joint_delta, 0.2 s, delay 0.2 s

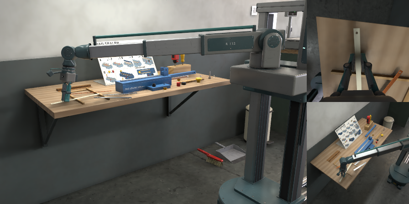R joints 36 87 255 245 9 -79 134, 869 -559 846, 20 3 -98, 15 -99 0, 15. Torso joints 630. Base. Camera 1324 870 1227, -55 -79 -27, -82 57 -1

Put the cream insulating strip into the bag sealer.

R501508499499500492501492 B500500500
